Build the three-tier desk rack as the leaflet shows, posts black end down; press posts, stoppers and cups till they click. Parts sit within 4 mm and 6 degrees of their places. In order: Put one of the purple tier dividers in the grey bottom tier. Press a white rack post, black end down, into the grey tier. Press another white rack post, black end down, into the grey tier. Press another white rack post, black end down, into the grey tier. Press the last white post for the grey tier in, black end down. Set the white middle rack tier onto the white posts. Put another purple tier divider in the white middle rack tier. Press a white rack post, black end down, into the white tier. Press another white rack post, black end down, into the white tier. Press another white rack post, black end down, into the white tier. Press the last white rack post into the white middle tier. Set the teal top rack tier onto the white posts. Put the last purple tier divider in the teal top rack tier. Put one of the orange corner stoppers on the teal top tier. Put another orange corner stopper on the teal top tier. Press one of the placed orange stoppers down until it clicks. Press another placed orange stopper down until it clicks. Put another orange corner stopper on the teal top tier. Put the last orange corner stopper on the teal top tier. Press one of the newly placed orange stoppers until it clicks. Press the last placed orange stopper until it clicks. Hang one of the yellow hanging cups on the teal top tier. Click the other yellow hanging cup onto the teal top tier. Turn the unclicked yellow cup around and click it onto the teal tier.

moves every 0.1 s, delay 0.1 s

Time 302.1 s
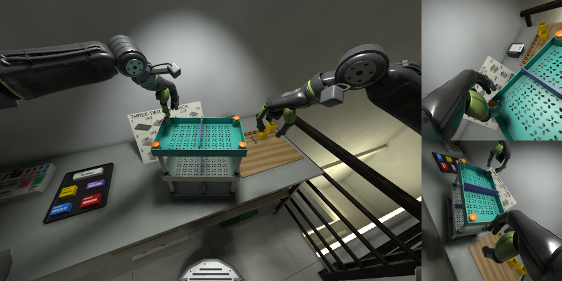C543 R549568337499600500423499564035t515522624i523572625m506571625r490540566l479539560e624548278 L465568366501600501485501401035t515478625i523428626m506428626r490460566l479461560e402521291 E500543

R529498503500508500500 L513497490499482500500
R529498502500507499500 L512497491499482500500
R527498502500507499500 L511497491500483500500
R523498502500507500500 L510497492500486500500
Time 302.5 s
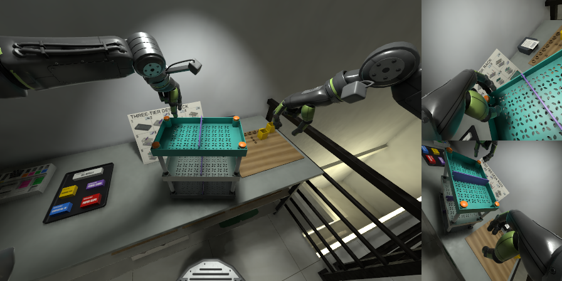C543 R562567339499600500431500572035t515522624i523572625m506571625r490540566l479539560e627548271 L470567363501600501511500401035t515478625i523428626m506428626r490460566l479461560e409516293 E500543

R516497501500505500500 L506498494500490500500
R510497500500503499500 L503498496500493500500
R503498499
L499499498
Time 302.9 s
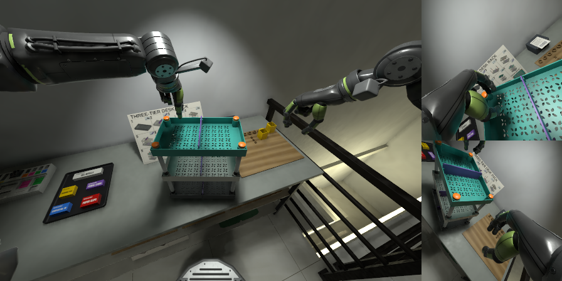C543 R567567340500600500435500576035t515522624i523572625m506571625r490540566l479539560e628548269 L472566361500600501522501403035t515478625i523428626m506428626r490460566l479461560e412514294 E500543

R499499499500500500500
hold
hold
B502496501
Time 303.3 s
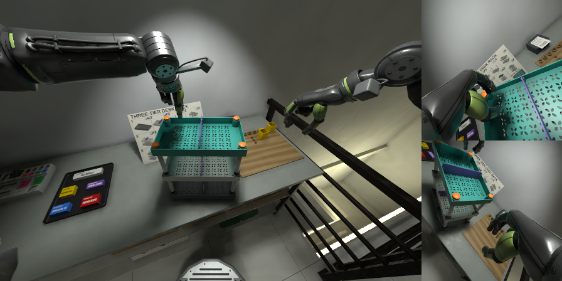C543 R568567340499600500435500576035t515522624i523572625m506571625r490540566l479539560e629549269 L472566361500600501522500403035t515478625i523428626m506428626r490460566l479461560e413514294 E500543

B504490502
B507484503
B509478504
B512471505
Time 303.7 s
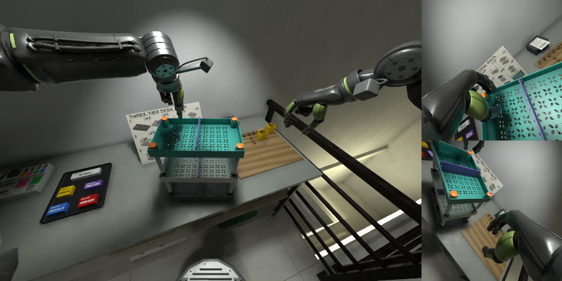C543 R568566340500600500435500576035t515522624i523572625m506571625r490540566l479539560e630549269 L473566361501600501522500402035t515478625i523428626m506428626r490460566l479461560e414514295 E500543

R502500499 B514466506
B517462507
B519457508
B520452509
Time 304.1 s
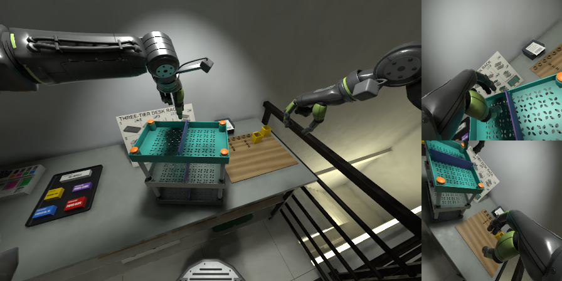C543 R568567340500600500435500576035t515522624i523572625m506571625r490540566l479539560e629549269 L473566361501600501522500402035t515478625i523428626m506428626r490460566l479461560e413514295 E500543

B522449509
B523446510
B524443510
B525441511
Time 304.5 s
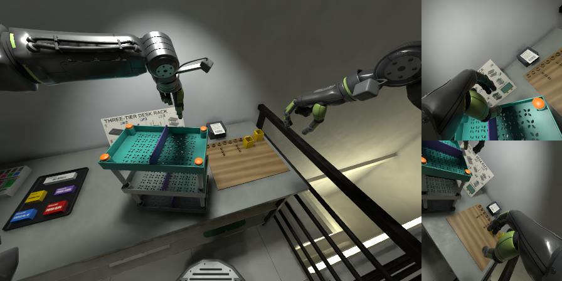C543 R568567340500600500435500576035t515522624i523572625m506571625r490540566l479539560e629549269 L473566361501600501522500402035t515478625i523428626m506428626r490460566l479461560e413514294 E500543

B527440511
B527439511
B526438511
B526438511
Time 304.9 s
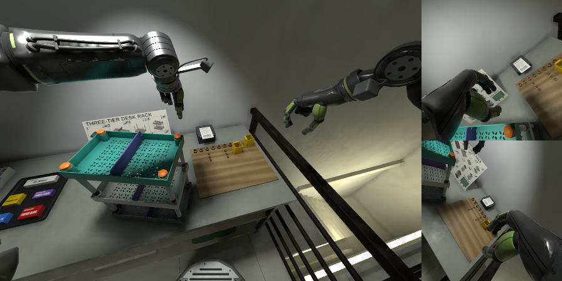C543 R568567340499600499435500576035t515522624i523572625m506571625r490540566l479539560e629549269 L472567361500600500522500403035t515478625i523428626m506428626r490460566l479461560e413514294 E500543

B526440511
R499498498 B525442511
B524444510
B523447510
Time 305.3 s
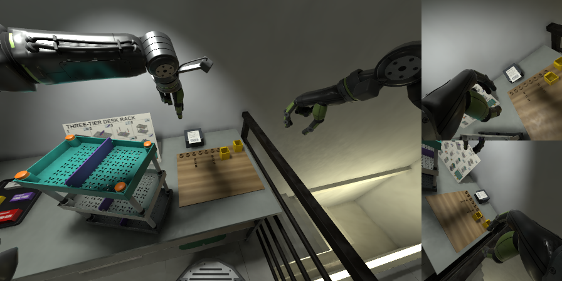C543 R567567339499600499435500576035t515522624i523572625m506571625r490540566l479539560e628548269 L472566361500600501522500403035t515478625i523428626m506428626r490460566l479461560e412514294 E500543

B522450509
B520454508
B518458507
L498499498500500500500 B516463507
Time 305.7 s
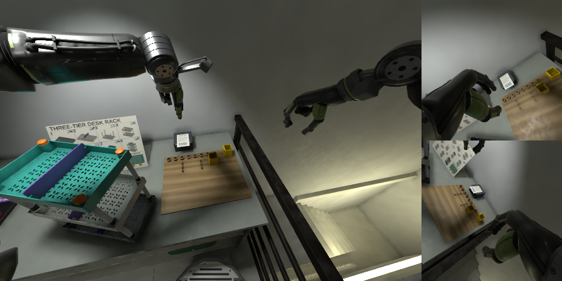C544 R567567339499600499435500576035t515522624i523572625m506571625r490540566l479539560e627548268 L472567361500600500522500402035t515478625i523428626m506428626r490460566l479461560e411514293 E500543

B514468506
B511474505
B509480503
B506486502
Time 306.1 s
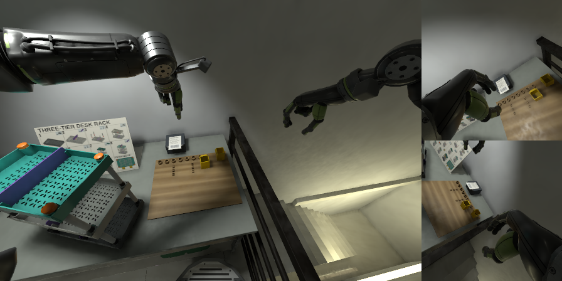C544 R566567339499600499435500576035t515522624i523572625m506571625r490540566l479539560e627548268 L471566360500600500522500403035t515478625i523428626m506428626r490460566l479461560e410514292 E500543

B503492502
hold
hold
hold
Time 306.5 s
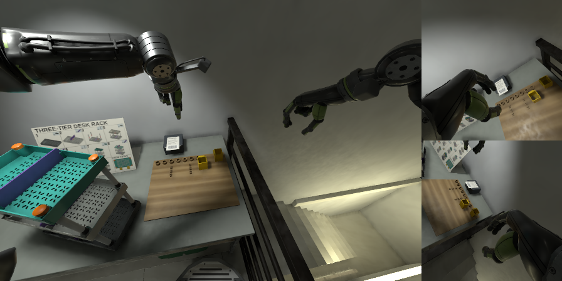C544 R566566338500600500435500576035t515522624i523572625m506571625r490540566l479539560e627548268 L471566360500600500522500403035t515478625i523428626m506428626r490460566l479461560e410514293 E500543

hold
hold
hold
hold
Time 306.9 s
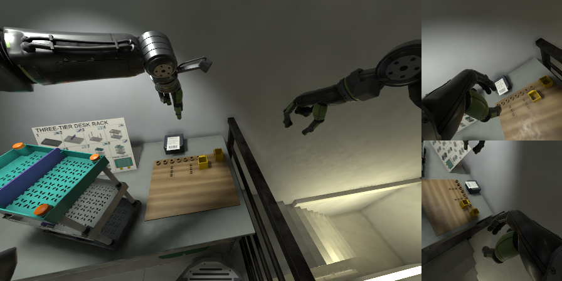C544 R567567339499600499435500576035t515522624i523572625m506571625r490540566l479539560e628548268 L472566360500600500522500402035t515478625i523428626m506428626r490460566l479461560e411514293 E500543

hold
L502504504t500496500i500504500m500504500
L507510510t500495499i500504499m500502499l500500499
L514518520t501487497i500508498m500506498r500500498l500500498
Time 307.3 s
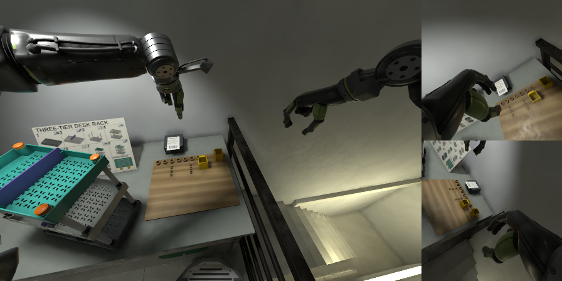C544 R567566339500600500435500576035t515522624i523572625m506571625r490540566l479539560e628548268 L473569363500600500522500402029t515475625i523431626m506431625r490460566l479461560e413515295 E500543

L519525529t500496499i500503499m500502499r500501500l500500499
L521532532t500493498i500504499m500504499r500500498l500500499
L519537530t499505501i500497501m500499501r500500501l500500501e535523522
L514543522501499499500m500499501
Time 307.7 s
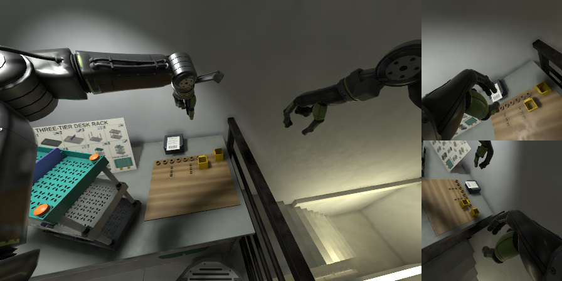C544 R567567339500600499435500576035t515522624i523572625m506571625r490540566l479539560e627548268 L482582376500600500522500403018t515468623i523436625m506434624r490460564l478461558e425523304 E500543

L509548513
L505552507
L502554503501500500500e514529511
L501555501e514528509
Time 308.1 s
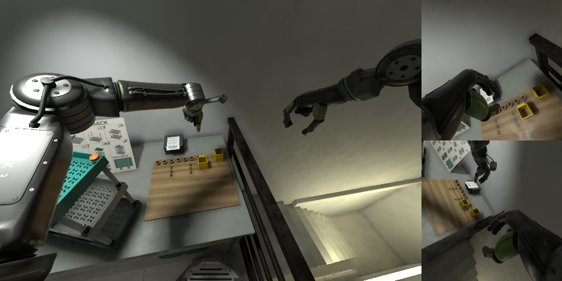C544 R567566338500600500435500576035t515522624i523572625m506571625r490540566l479539560e628548268 L485605381500600500523500403025t515473624i523433625m506433625r490460566l478461559e431535309 E500543

L501554501e512537509
L501555501e510544507
L500555501
L499552500
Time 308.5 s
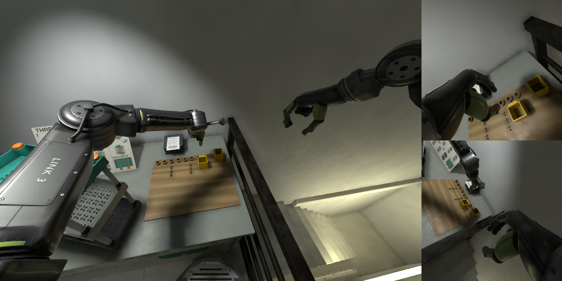C544 R567566338500600499435500576035t515522624i523572625m506571625r490540566l479539560e627548268 L486629382500600500523500403025t515473624i523433625m506433625r490460566l478461559e434551312 E500543

L499545500
L499532500
L499518499
L499507499
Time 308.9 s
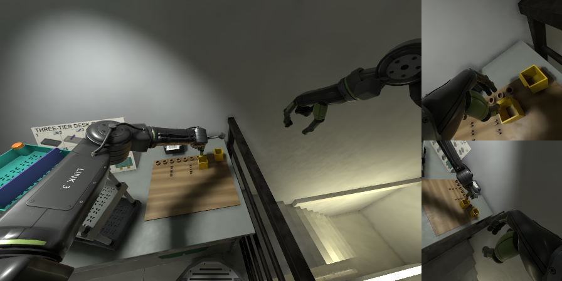C544 R567566338499600500435500576035t515522624i523572625m506571625r490540566l479539560e627548268 L486644382500600500523500403025t515473624i523433625m506433625r490460566l478461559e438561312 E500543

hold
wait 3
L498499498
hold
L498499499
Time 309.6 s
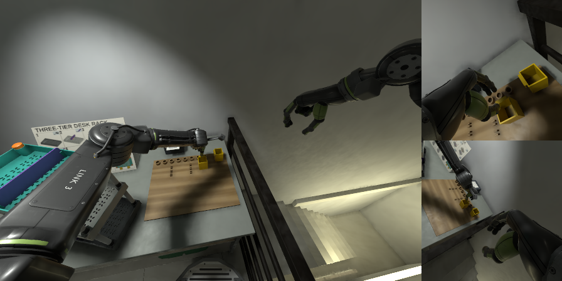C544 R567566338499600500435500576035t515522624i523572625m506571625r490540566l479539560e627548268 L486645382500600500523500403025t515473624i523433625m506433625r490460566l478461559e438562312 E500543

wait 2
L499499498
hold
L499502499
L499506500
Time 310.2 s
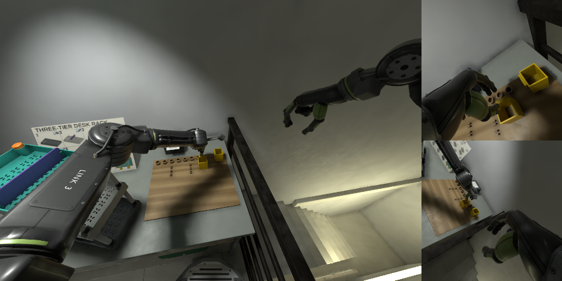C544 R567566338499600500435500576035t515522624i523572625m506571625r490540566l479539560e627548268 L486645383500600500523500403025t515473624i523433625m506433625r490460566l478461559e438562312 E500543

L499511499
L500515498
L500516498
L500514499
